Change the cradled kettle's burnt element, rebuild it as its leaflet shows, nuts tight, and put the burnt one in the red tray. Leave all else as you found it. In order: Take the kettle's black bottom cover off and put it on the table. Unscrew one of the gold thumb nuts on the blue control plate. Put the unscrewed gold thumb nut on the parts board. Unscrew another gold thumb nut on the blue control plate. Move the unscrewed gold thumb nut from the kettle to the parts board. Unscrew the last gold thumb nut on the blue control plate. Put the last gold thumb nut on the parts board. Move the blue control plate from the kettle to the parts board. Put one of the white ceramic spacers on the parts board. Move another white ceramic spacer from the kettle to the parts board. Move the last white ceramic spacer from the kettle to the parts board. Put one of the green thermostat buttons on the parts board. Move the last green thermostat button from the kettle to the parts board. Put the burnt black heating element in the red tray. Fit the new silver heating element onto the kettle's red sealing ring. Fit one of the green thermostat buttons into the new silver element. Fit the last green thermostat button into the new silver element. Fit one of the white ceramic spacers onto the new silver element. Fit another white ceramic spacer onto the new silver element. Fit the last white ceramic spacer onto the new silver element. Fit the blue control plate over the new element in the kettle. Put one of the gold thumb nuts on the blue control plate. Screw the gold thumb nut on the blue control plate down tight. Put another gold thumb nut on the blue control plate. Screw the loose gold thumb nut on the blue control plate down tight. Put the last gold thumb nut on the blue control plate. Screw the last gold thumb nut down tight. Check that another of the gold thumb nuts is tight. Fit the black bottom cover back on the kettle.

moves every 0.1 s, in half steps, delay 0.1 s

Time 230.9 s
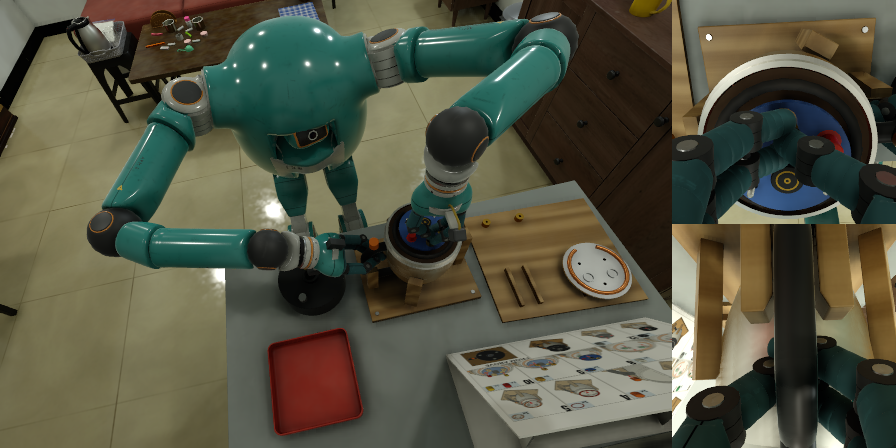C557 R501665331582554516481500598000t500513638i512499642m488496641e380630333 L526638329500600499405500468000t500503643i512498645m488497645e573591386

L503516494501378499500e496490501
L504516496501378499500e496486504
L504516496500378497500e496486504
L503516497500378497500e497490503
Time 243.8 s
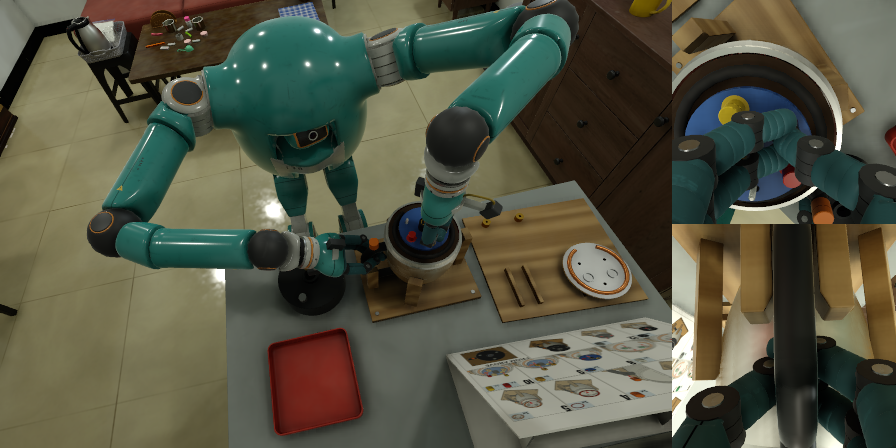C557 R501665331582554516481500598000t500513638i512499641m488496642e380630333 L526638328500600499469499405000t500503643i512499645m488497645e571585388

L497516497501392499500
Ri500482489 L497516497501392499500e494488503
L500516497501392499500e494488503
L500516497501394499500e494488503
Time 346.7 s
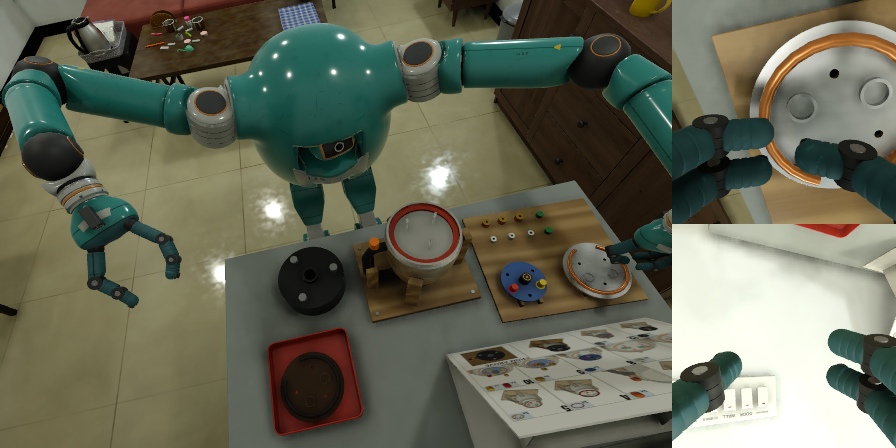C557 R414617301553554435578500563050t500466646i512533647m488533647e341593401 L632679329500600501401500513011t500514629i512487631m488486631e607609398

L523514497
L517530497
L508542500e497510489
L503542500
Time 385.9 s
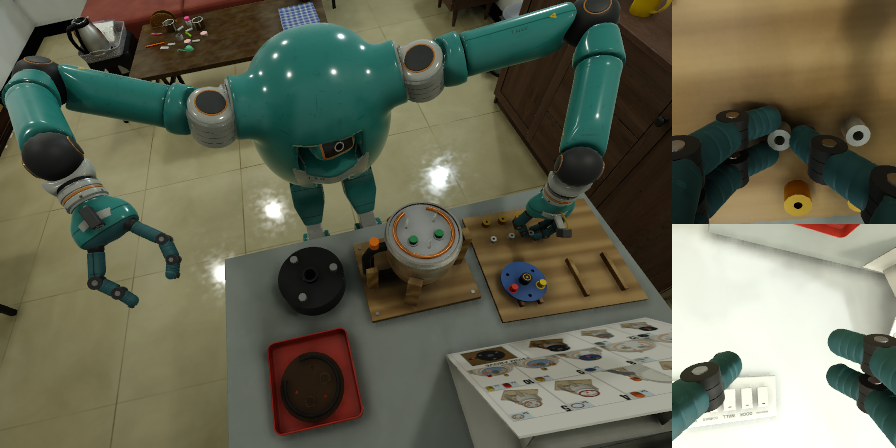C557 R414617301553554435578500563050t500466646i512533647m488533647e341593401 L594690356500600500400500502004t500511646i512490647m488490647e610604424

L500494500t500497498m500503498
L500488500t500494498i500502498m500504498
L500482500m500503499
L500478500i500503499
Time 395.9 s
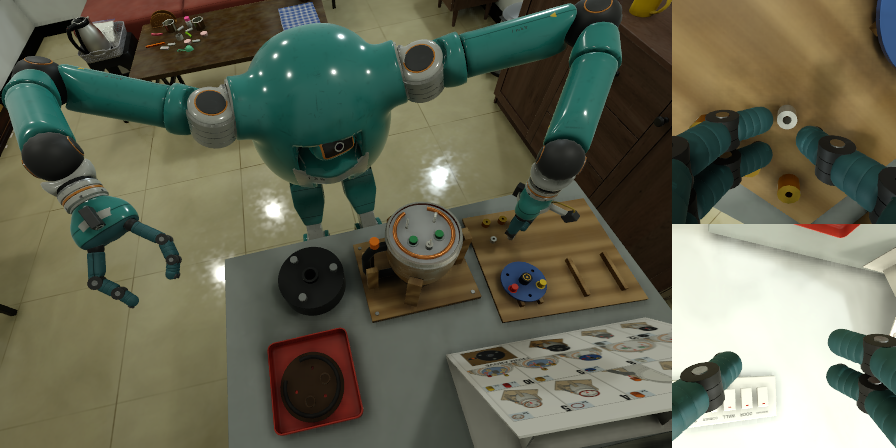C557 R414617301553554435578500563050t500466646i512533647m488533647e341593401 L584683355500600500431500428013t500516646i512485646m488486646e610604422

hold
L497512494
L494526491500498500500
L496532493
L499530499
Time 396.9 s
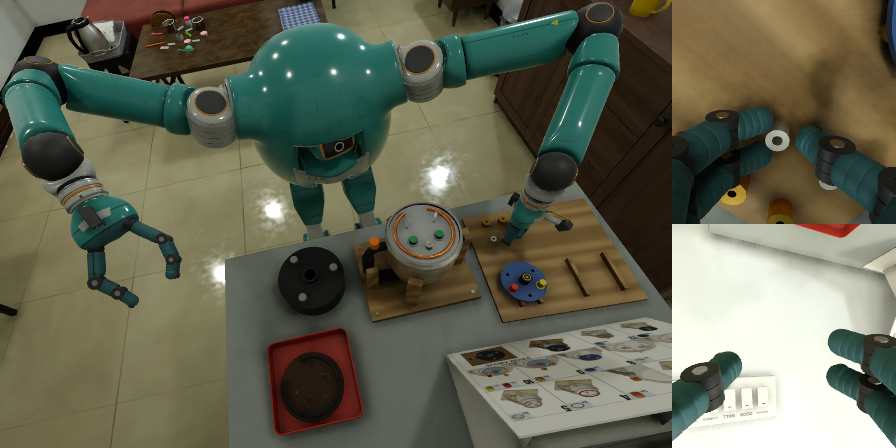C557 R414617301553554435578500563050t500466646i512533647m488533647e341593401 L583690354500600500431500427013t500516646i512485646m488486646e611606419

Lt500494500i500504500m500505500
Lt500494500i500505500m500505500
Lt500499500m500501500
L500498500t500497498i500501499m500502499
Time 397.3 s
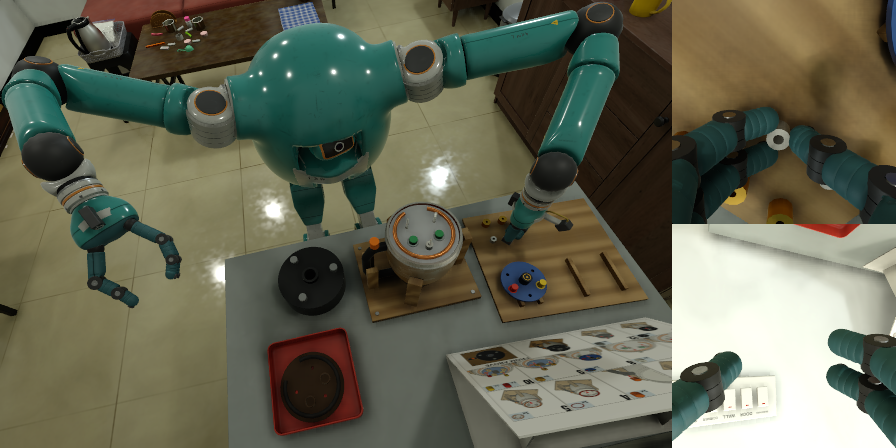C557 R414617301553554435578500563050t500466646i512533647m488533647e341593401 L583690354500600500431500427004t500511646i512489647m488490647e611606419

L500494500t500496497i500502498m500503498
L500486500t500494498i500502499m500504499
L500482500i500503499
L500478500
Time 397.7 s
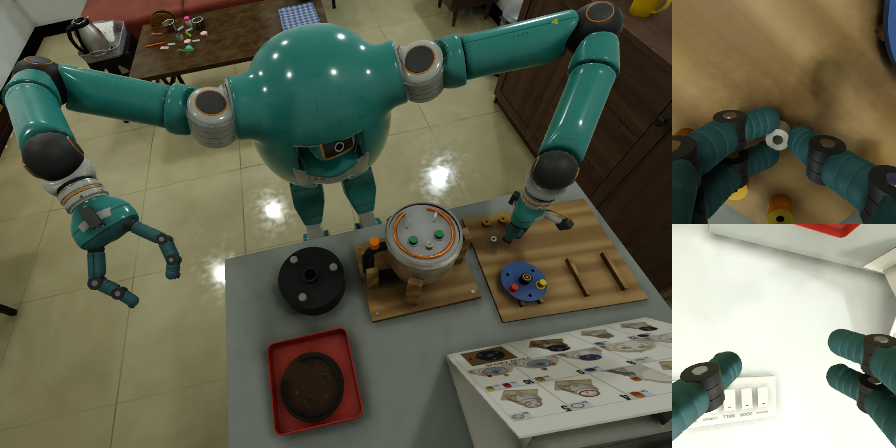C557 R414617301553554435578500563050t500466646i512533647m488533647e341593401 L583688354500600500431500427003t500510646i512489647m488490647e611606420

L500476500
L500484500
hold
hold
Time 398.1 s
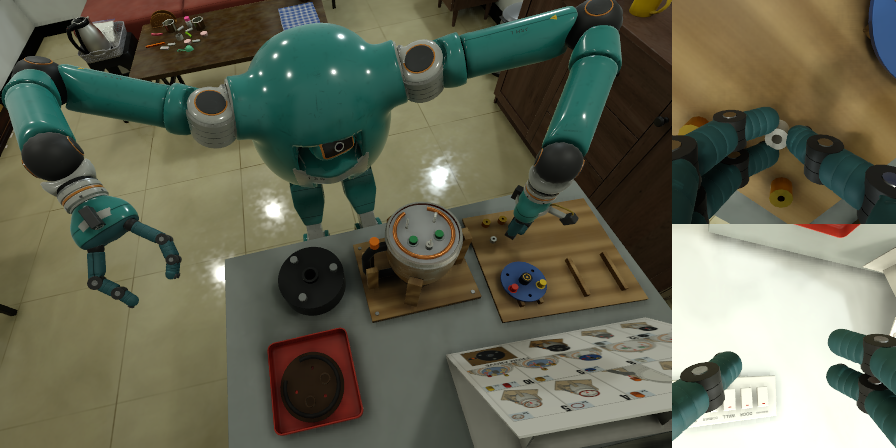C557 R414617301553554435578500563050t500466646i512533647m488533647e341593401 L583684354500600500431500427003t500510646i512489647m488490647e610605421

L500472500
L501438499
L501406499
L500384500
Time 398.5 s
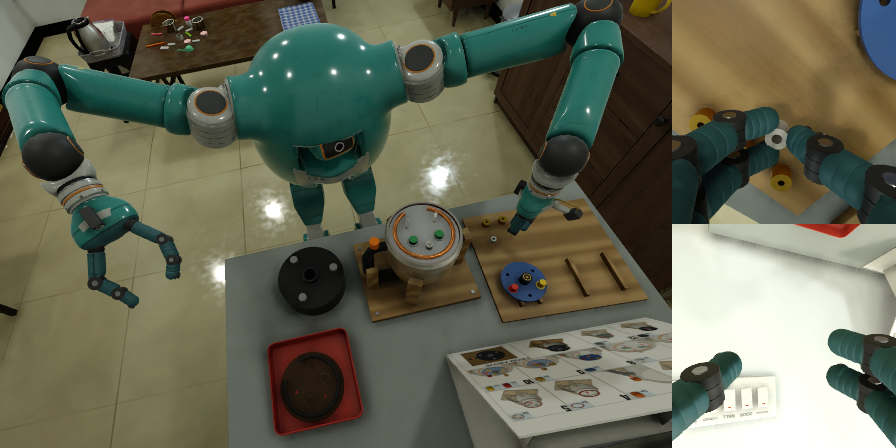C557 R414617301553554435578500563050t500466646i512533647m488533647e341593401 L583678354500600500431500427003t500510646i512489647m488490647e610603422

L496372499
L489372497501498499500
L469378491501496499500
L445388487
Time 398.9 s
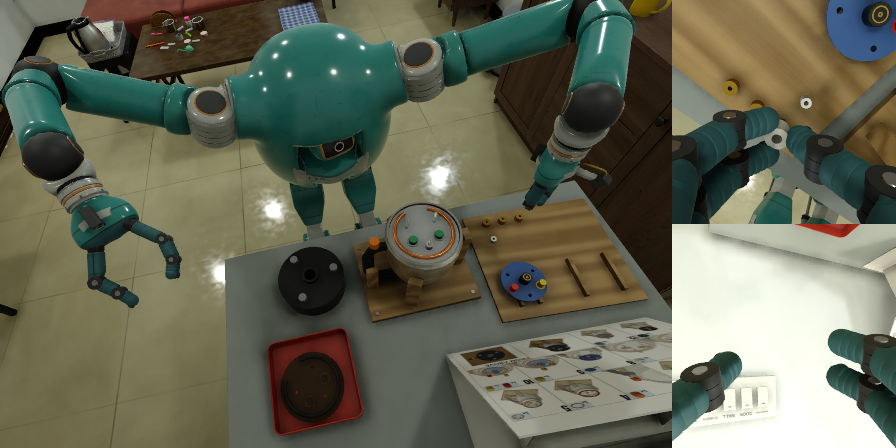C557 R414617301553554435578500563050t500466646i512533647m488533647e341593401 L581647354500600499432500427003t500509646i512489647m488490647e609600421

L415420482500496500500e487488421
L390454476e478484406
L374480475503496500500e469484394
L372494475
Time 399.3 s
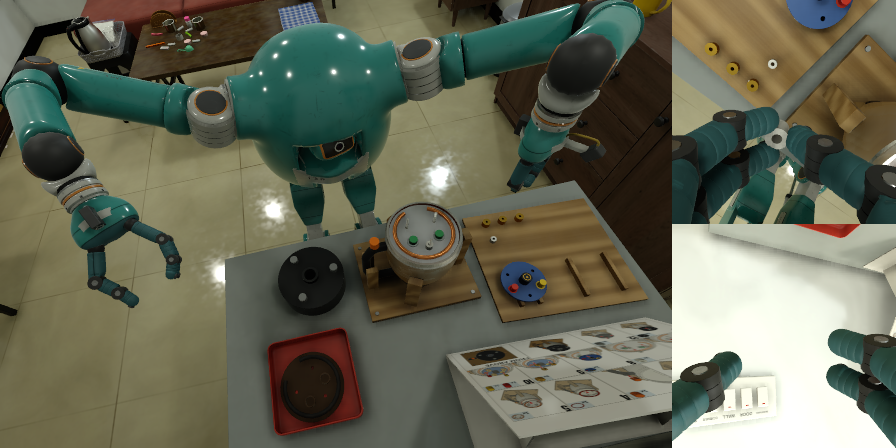C557 R414617301553554435578500563050t500466646i512533647m488533647e341593401 L565632350500600499434500425003t500509646i512489647m488490647e607598407

L372500475500498500500
L372502475499496501500
L377502475e432482407
L388504478499496501500
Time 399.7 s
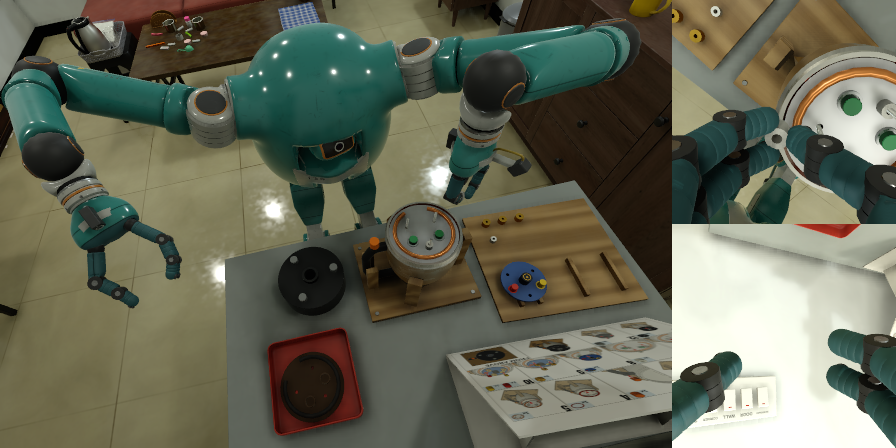C557 R414617301553554435578500563050t500466646i512533647m488533647e341593401 L536632345501600500436501423003t500509646i512489647m488490647e596595383

L417508484
L446512491
L476510496501498501500
L493504499
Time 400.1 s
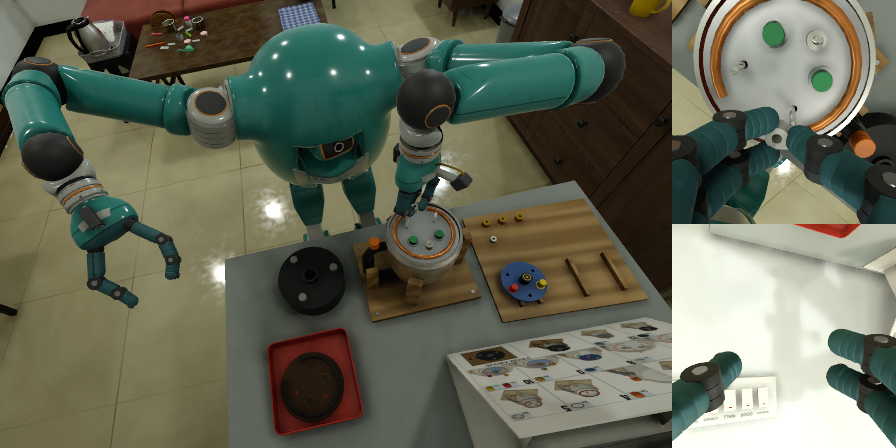C557 R414617301553554435578500563050t500466646i512533647m488533647e341593401 L518633341501600500437501422003t500509646i512489647m488490647e584593370

hold
L500500500499500501500
hold
hold
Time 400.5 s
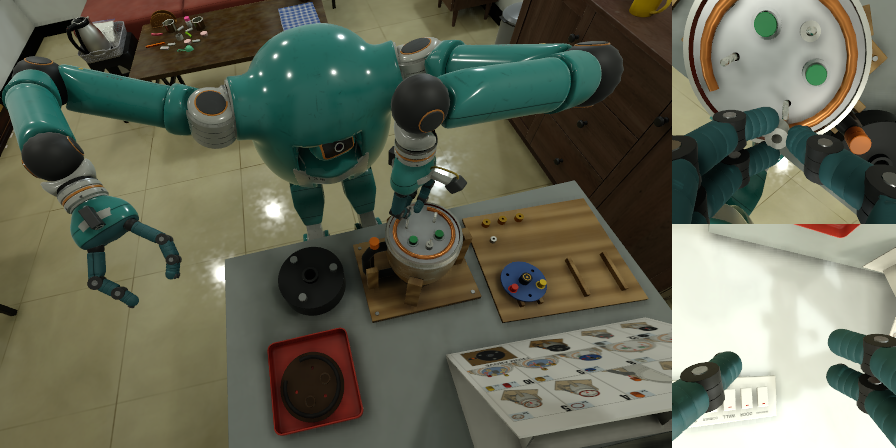C557 R414617301553554435578500563050t500466646i512533647m488533647e341593401 L516634341500600500438500422003t500509646i512489647m488490647e583593369

L499506496
L496514493
L496516493
L499514499
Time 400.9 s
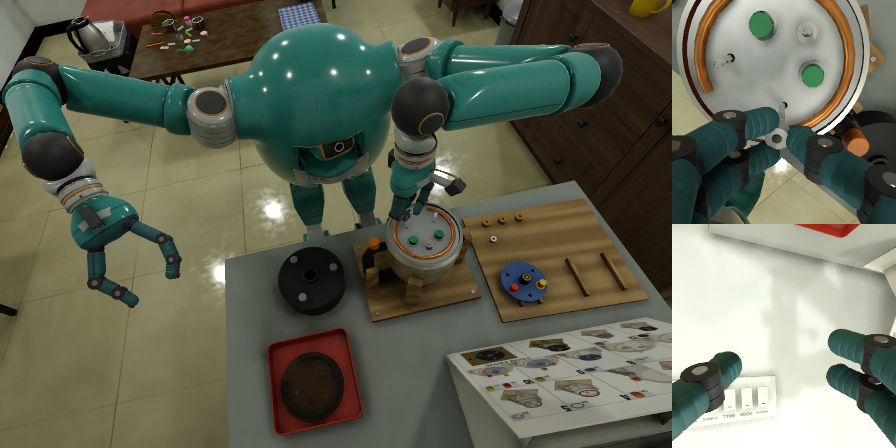C557 R414617301553554435578500563050t500466646i512533647m488533647e341593401 L516635340500600500438500422003t500509646i512489647m488490647e583594369

L500510500
L500508500t500497499i500504499m500504498
L500508500
L500508500
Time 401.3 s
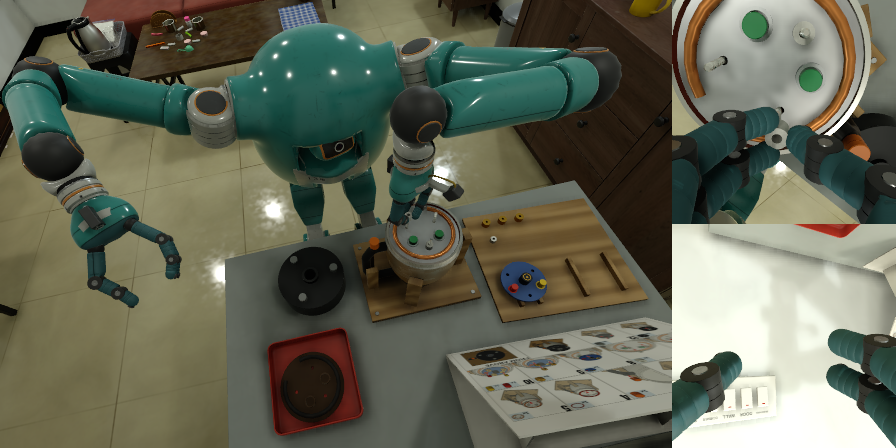C557 R414617301553554435578500563050t500466646i512533647m488533647e341593401 L516638339500600500438500422003t500510646i512489647m488490647e583595368

L500508500
L500506500
L500506500
L500506500
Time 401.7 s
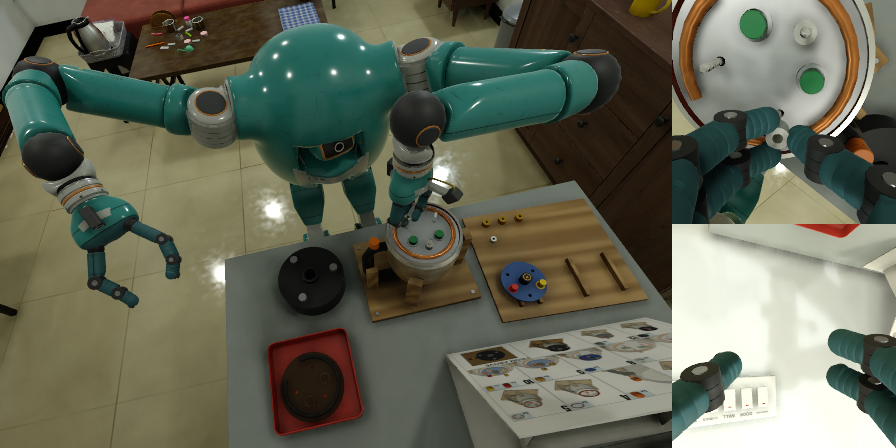C557 R414617301553554435578500563050t500466646i512533647m488533647e341593401 L516639339500600500438500422003t500510646i512489647m488491646e584596368

hold
hold
hold
L500508500
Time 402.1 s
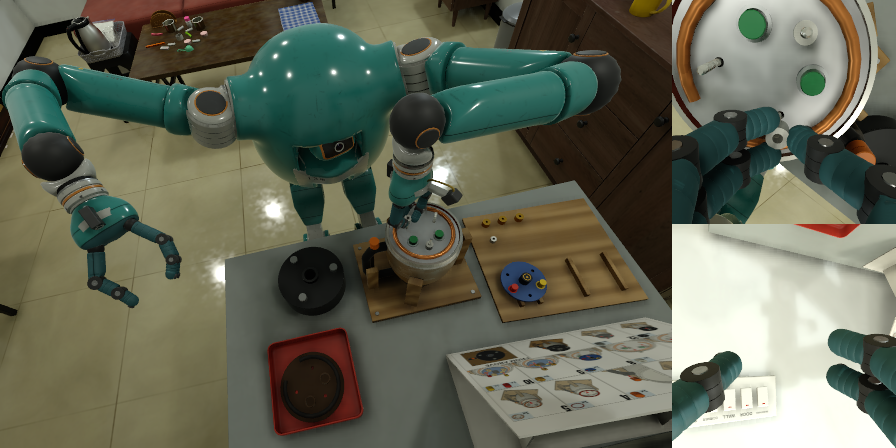C557 R414617301553554435578500563050t500466646i512533647m488533647e341593401 L516640339500600500438500422002t500510646i512489647m488491646e584596368

L500518500
L500522500
L500520500
L500516500
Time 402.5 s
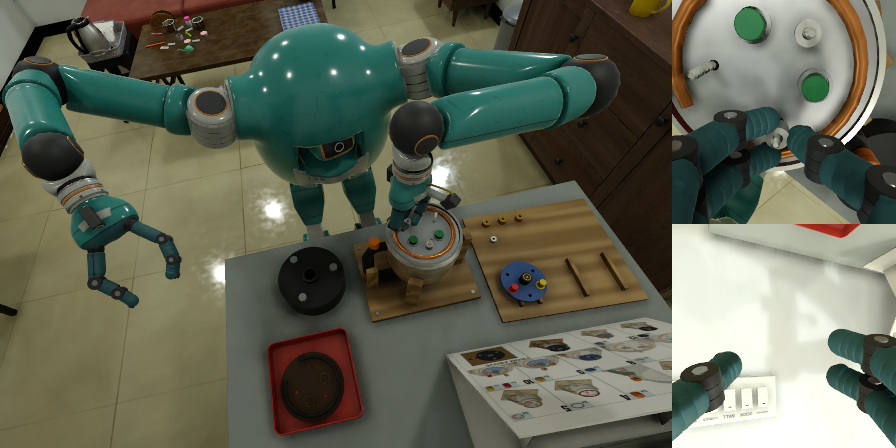C557 R414617301553554435578500563050t500466646i512533647m488533647e341593401 L516644339500600500438500422002t500510646i512489647m488491646e584598368

L500510500
L500506500
L500504500
L500504500
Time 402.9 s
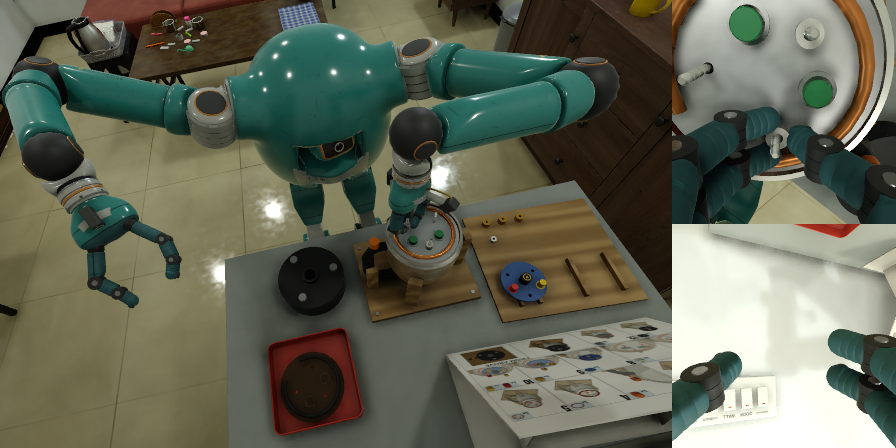C557 R414617301553554435578500563050t500466646i512533647m488533647e341593401 L516646339500600500438500422002t500510646i512489647m488491646e584599368

L500502500i500503499m500501500
Lt500499500i500501500
Lt500501500i500499500m500499500
Lt500502500i500498500m500498500
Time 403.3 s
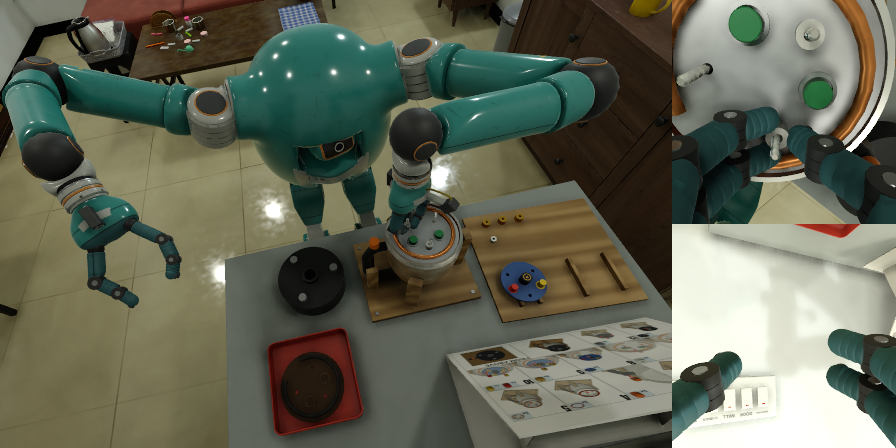C557 R414617301553554435578500563050t500466646i512533647m488533647e341593401 L516646339500600500438500422003t500510646i512489647m488491647e584599368

Lt500504500i500496500m500496500
Lt500504500i500496500m500495500
Lt500504500i500496500
Lt500504500i500499500m500496500
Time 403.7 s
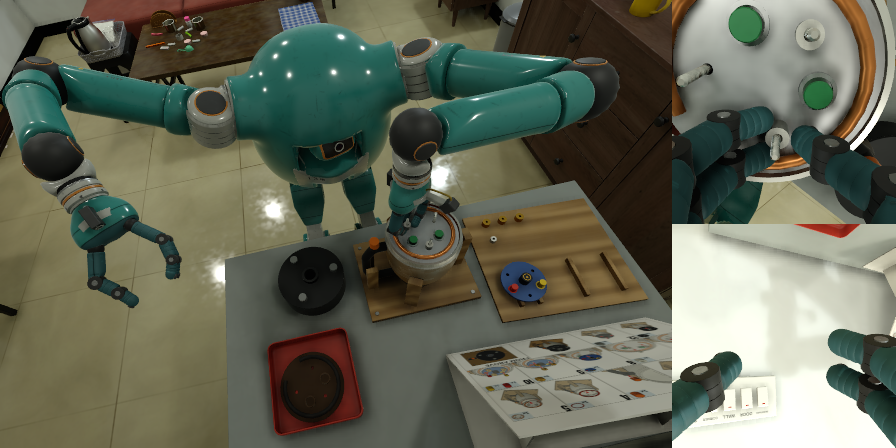C557 R414617301553554435578500563050t500466646i512533647m488533647e341593401 L516646339500600500438500422010t500513646i512485647m488488646e584599368

Li500501500
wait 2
L500496500
L500490500
L500480500m500500501
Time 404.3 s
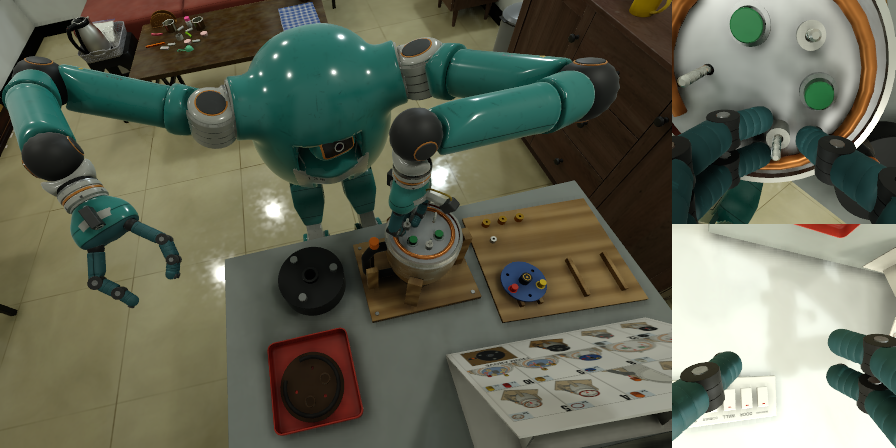C557 R414617301553554435578500563050t500466646i512533647m488533647e341593401 L516646339500600500438500422014t500516646i512485647m488485646e584599368

L500472500m500501501
L500462500t500499500
L503456500500498500500m500501500e497474508
L521462504500486500500
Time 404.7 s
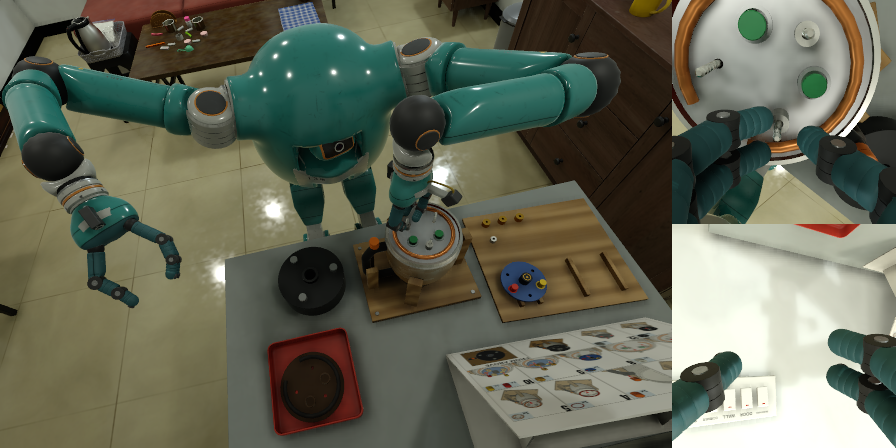C557 R414617301553554435578500563050t500466646i512533647m488533647e341593401 L516639340500600500438500422014t500516646i512485647m488485647e584595369

L544474510500472500500
L575486519500466500500
L600492525500466500500
L611496528500466500500
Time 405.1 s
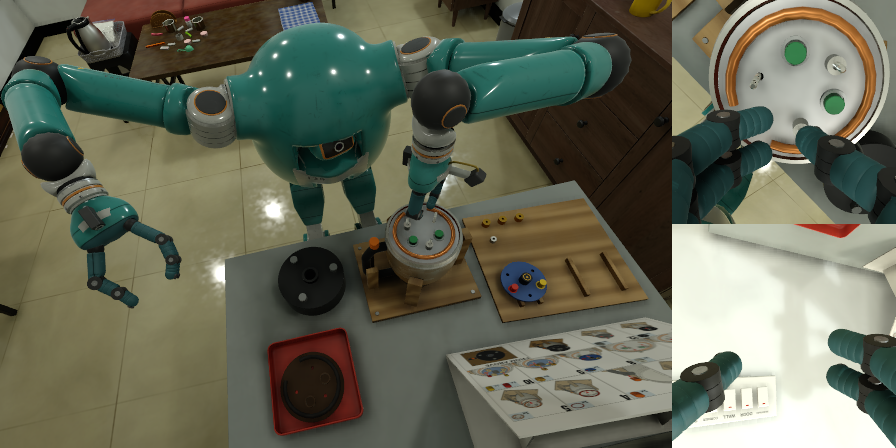C557 R414618301553554435578500563050t500466646i512533647m488533647e341593401 L525634342500600500452500412013t500516646i512485647m488486647e590593376

L614500528501466499500
L616502527501466499500
L613510527500466497500
L604534526499466499500
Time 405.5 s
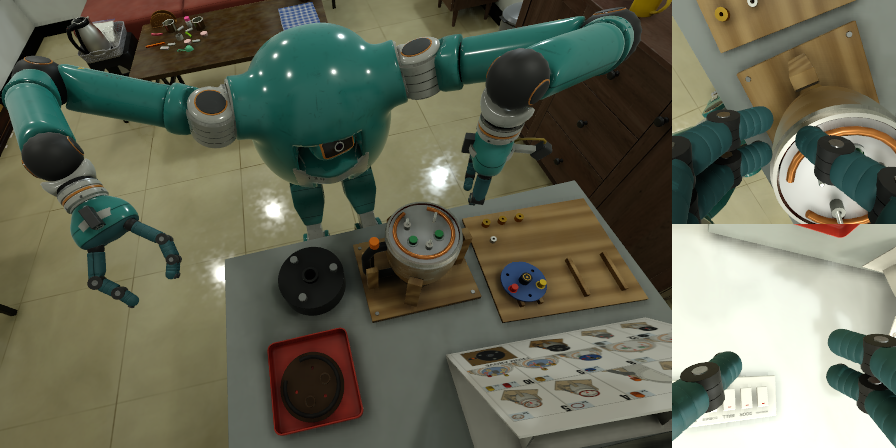C557 R414617301553554435578500563050t500466646i512533647m488533647e341593401 L553634349499600500480500402013t500516646i512485647m488486647e605597402

L590562524500466500500
L565588518501466499500
L538606510501466499500
L518614504499472499500
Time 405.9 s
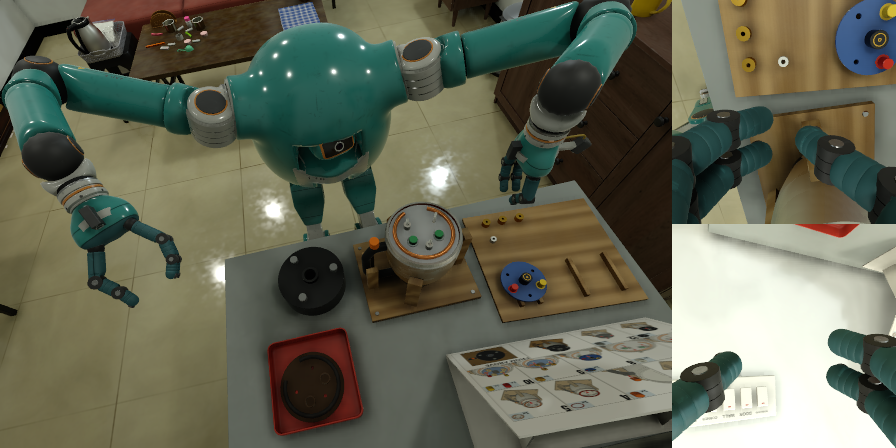C557 R414617301553554435578500563050t500466646i512533647m488533647e341593401 L570646353500600500502500400013t500516646i512485647m488486647e609600416

L507614501499478499500
L501610501500488500500
L500600500500496500500
L499576501e500510486
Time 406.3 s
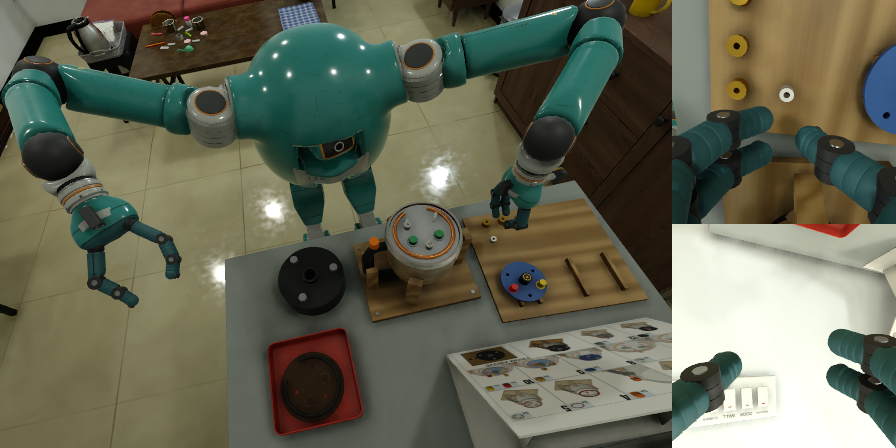C557 R414617301553554435578500563050t500466646i512533647m488533647e341593401 L572674354500600500519500402013t500516646i512486647m488486647e610605417

L499552501
L500526500
hold
hold
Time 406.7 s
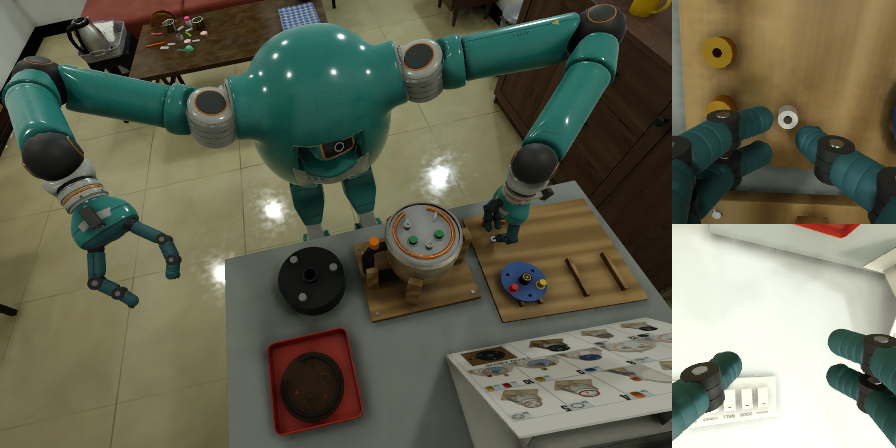C557 R414617301553554435578500563050t500466646i512533647m488533647e341593401 L572683354500600500519500402013t500516646i512486647m488486647e610606415

hold
hold
hold
L500512494
L502526490
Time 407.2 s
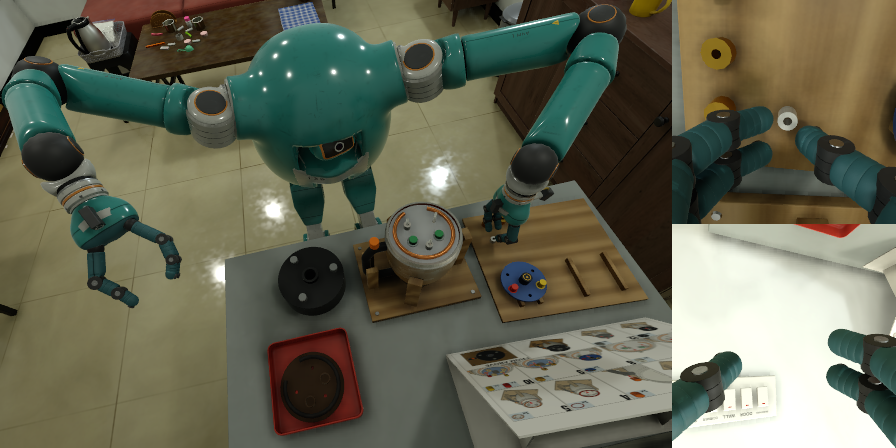C557 R414617301553554435578500563050t500466646i512533647m488533647e341593401 L572684353500600500519500402013t500516646i512486647m488486647e610606415

L501532493
L500530497
L500518500
hold
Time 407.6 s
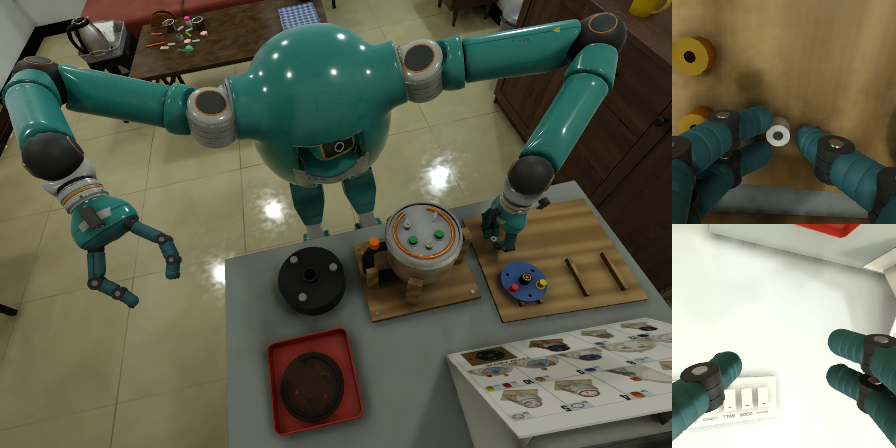C557 R414617301553554435578500563050t500466646i512533647m488533647e341593401 L572690352500600500519500402013t500515646i512486647m488486647e610608412

hold
Lt500495500i500505500m500505500
Lt500494500i500506500m500506500
Lt500494500i500506500m500506500
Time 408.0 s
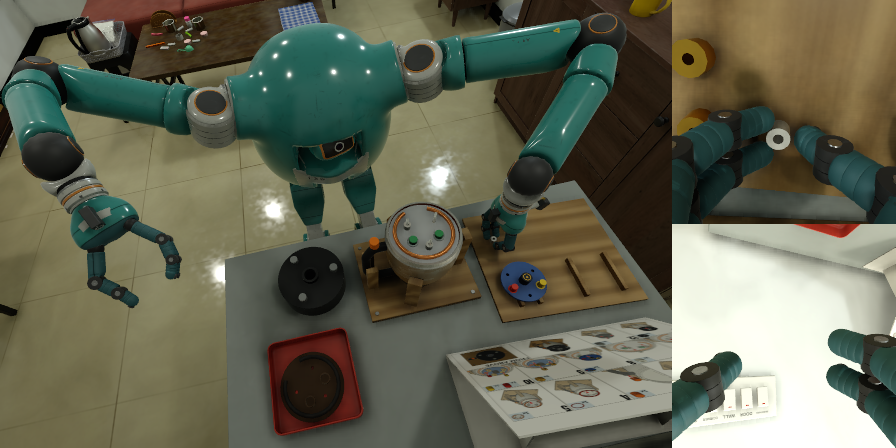C557 R414617301553554435578500563050t500466646i512533647m488533647e341593401 L573690352500600500519500402006t500512646i512489647m488489647e610608412

Lt500494499i500506499m500506499
L500502500t500497499i500503499m500502499
Lt500495497i500503498m500503498
hold
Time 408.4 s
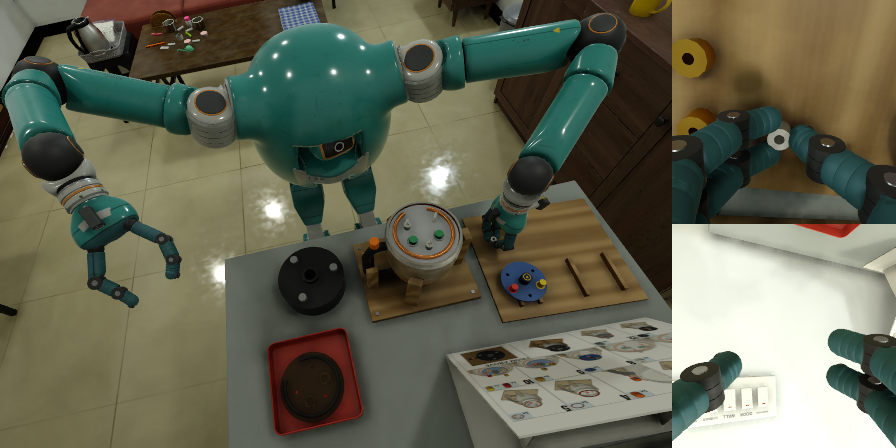C557 R414617301553554435578500563050t500466646i512533647m488533647e341593401 L573690352500600500519500402004t500511646i512490647m488490647e610608412

L500498500t500496498
L500492500
L500486500
L500482500
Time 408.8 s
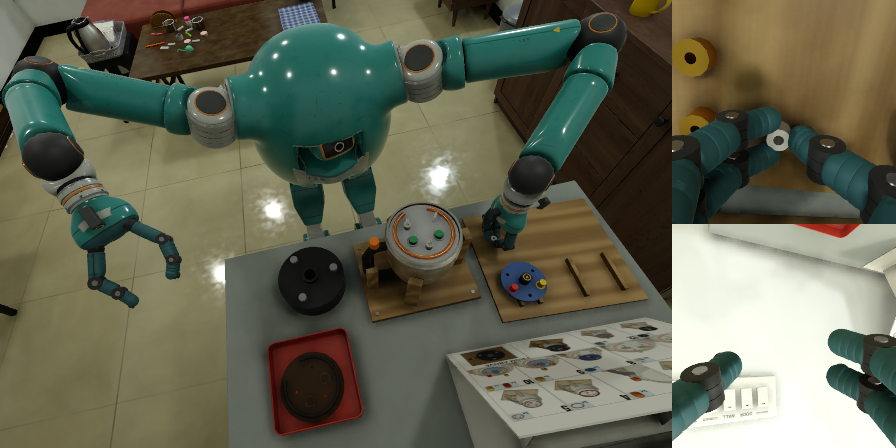C557 R414617301553554435578500563050t500466646i512533647m488533647e341593401 L572689352500600500519500402003t500511646i512490647m488490647e610608413

L500478500
L499476499
L499484499
hold
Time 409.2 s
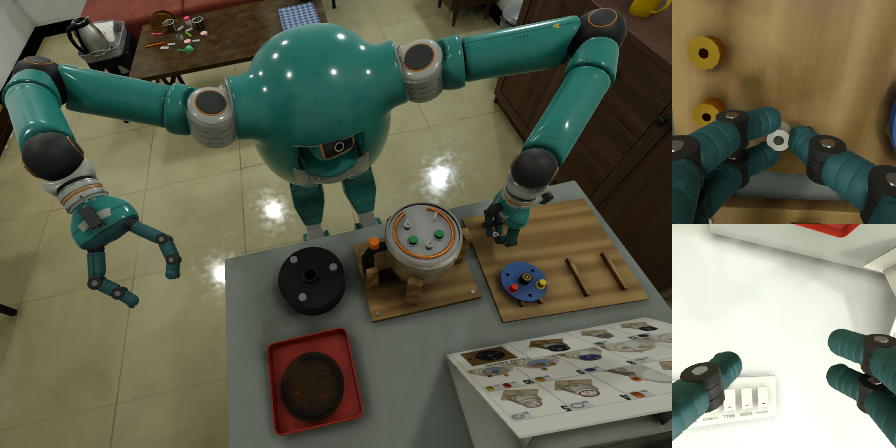C557 R414617301553554435578500563050t500466646i512533647m488533647e341593401 L572684352500600500519500402003t500511646i512490647m488490647e610606414

hold
L501476499
L501446499
L500416500
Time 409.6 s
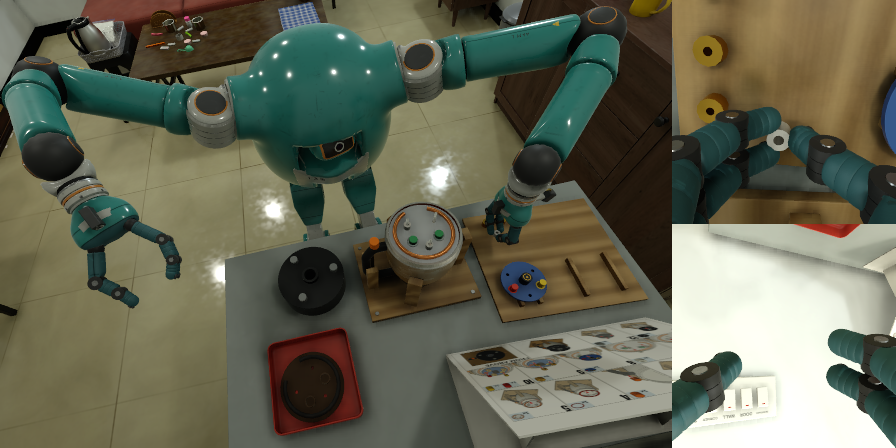C557 R414617301553554435578500563050t500466646i512533647m488533647e341593401 L573678352500600500519500402003t500511646i512490647m488490647e610605415

L500394500501498501500
L499382499501486501500
L496382499500474500500
L482384496500466500500
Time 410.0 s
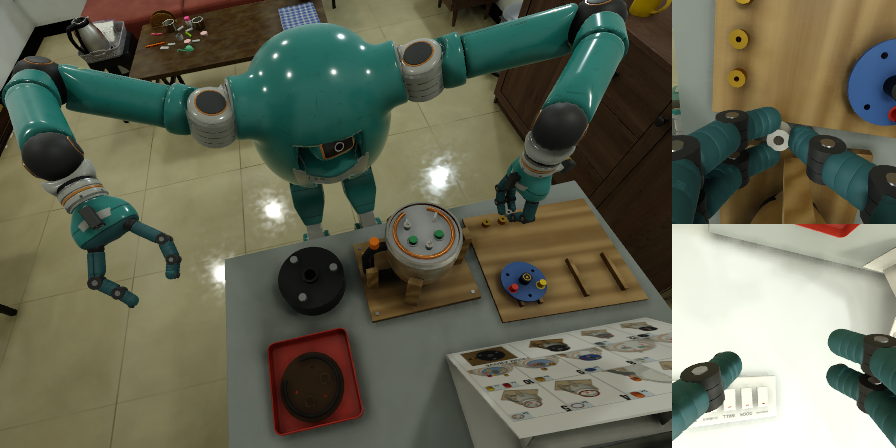C557 R414617301553554435578500563050t500466646i512533647m488533647e341593401 L572654352500600499529500404003t500511646i512490647m488490647e609601417

L466388491501460499500e489478460
L439408487501458499500e482474439
L414430481501458499500
L396462476500458500500
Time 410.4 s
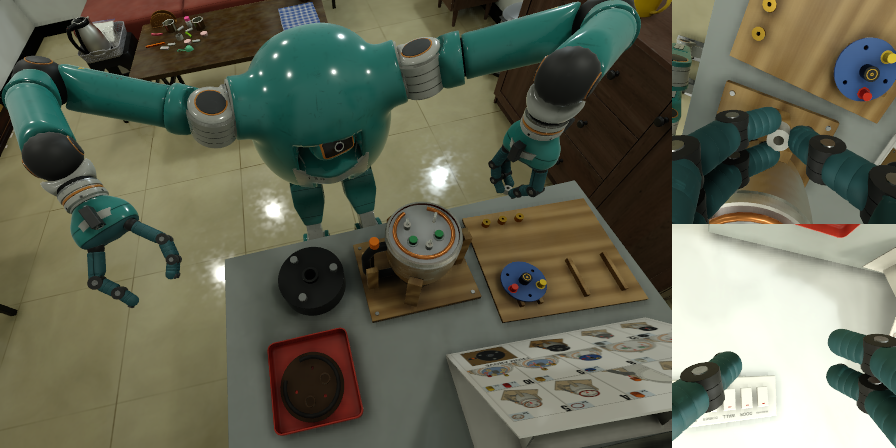C557 R414617301553554435578500563050t500466646i512533647m488533647e341593401 L560633349500600500556500417003t500511646i512490647m488490647e605596405

L387486476500458500500
L391498478500456500500
L401504479501458501500e453480426
L427510485500462503500e462482450
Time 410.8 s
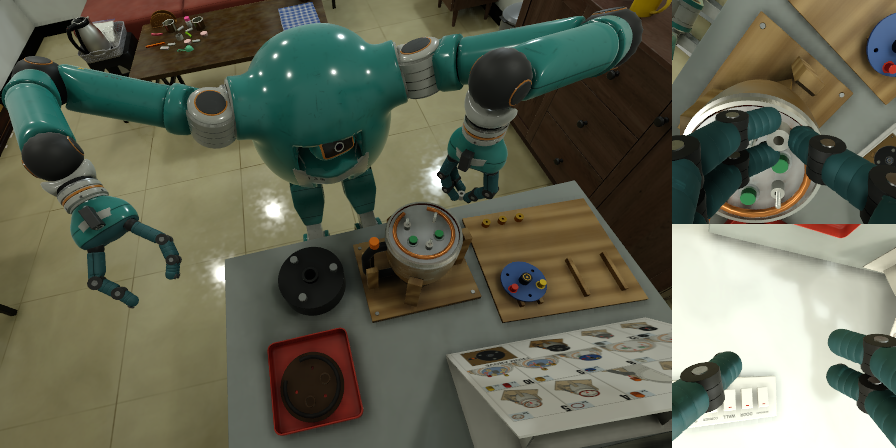C557 R414618301553554435578500563050t500466646i512533647m488533647e341593401 L536632344500600500579500439003t500511646i512490647m488490647e596592386

L455512491499468501500
L479508496499482501500
hold
hold
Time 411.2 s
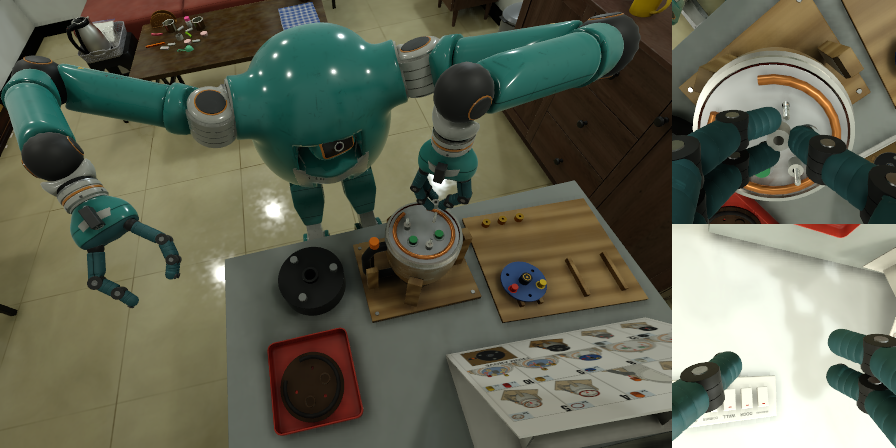C557 R414617301553554435578500563050t500466646i512533647m488533647e341593401 L530633343500600500587500452003t500511646i512490647m488490647e593590381

hold
L504510499
L507520496501500499500
L507520496
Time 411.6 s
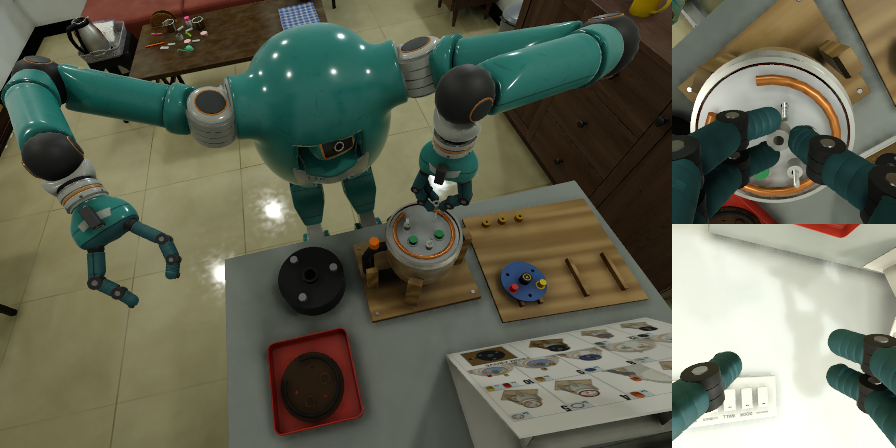C557 R414617301553554435578500563050t500466646i512533647m488533647e341593401 L530635343500600500587500451003t500511646i512490647m488490647e593591382

L503514497
L500510500
L499510501
L500508500
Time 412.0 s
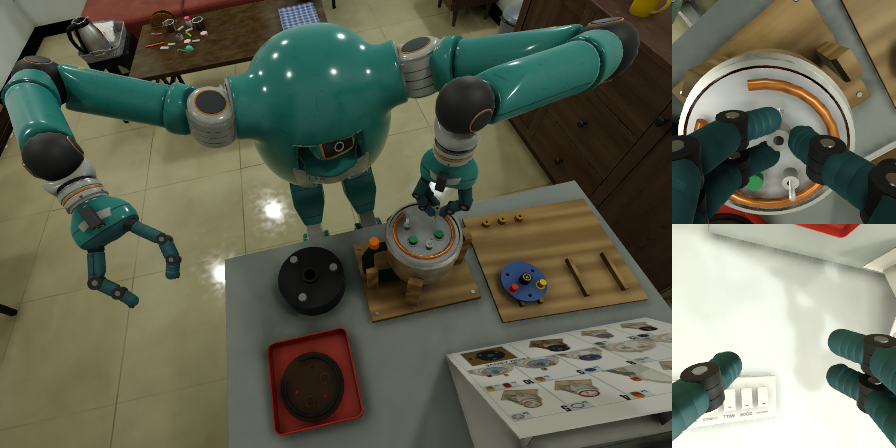C557 R414617301553554435578500563050t500466646i512533647m488533647e341593401 L531638342500600500587500451003t500511646i512490647m488490647e594592381

L500508500
L500508500
L500506500
L500506500
